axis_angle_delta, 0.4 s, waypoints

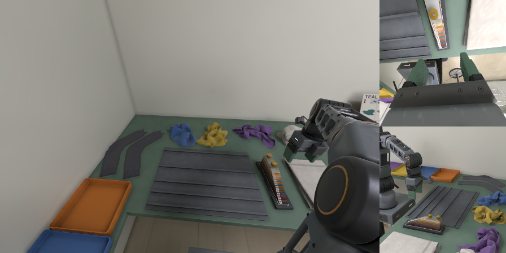R 423 -185 227, 0 0 -100, 10 -100 0, 70. Base. Camera 27 176 628, 80 9 -60, 11 -99 0

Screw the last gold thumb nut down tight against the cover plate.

done
